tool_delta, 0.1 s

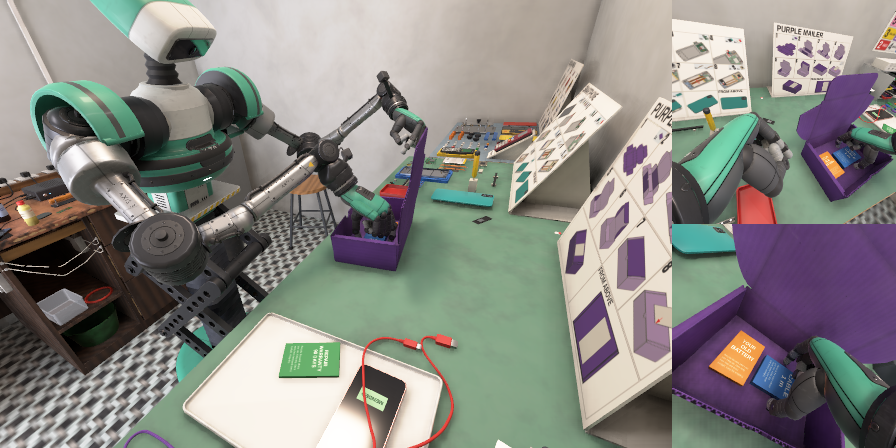R 59 375 591, 0 100 0, 94 0 -35, 40, tips 15 9 125, 15 84 126, 6 44 74, -10 40 66, -22 39 59. L 167 238 810, -36 71 -61, -86 0 51, 0, tips 21 -44 81, 17 -48 124, 6 -43 75, -10 -40 67, -22 -38 60. Base. Camera 395, -4 49 87, 100 8 0

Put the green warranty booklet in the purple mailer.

R500499492500500500501t500500500i500500500m500500500r500500500l500500501 L500500500t501500500i500500500m500500500r500500500l500500500
